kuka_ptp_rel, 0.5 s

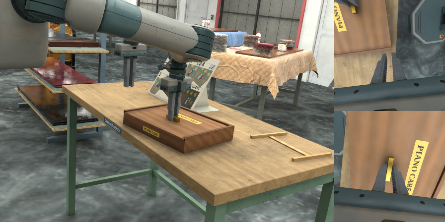R joints 77 20 -96 78 80 -77 -30, 673 -91 71, 0 0 -100, 100 -1 0, 16. L joints 82 28 -90 105 82 -88 -13, 573 87 181, 0 0 -100, -100 0 0, 14. Torso joints 844. Base. Camera -357 -1134 526, 66 70 -28, 74 -67 9

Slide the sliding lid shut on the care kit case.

R: PTP_REL {A1 -0.14, A2 -0.09, A3 0.05, A4 -0.41, A5 0.19, A6 0.01, A7 -0.35}
R: GRIP(39.7)
L: PTP_REL {A1 0.00, A2 -0.02, A3 0.00, A4 -0.06, A5 0.01, A6 0.00, A7 -0.04}
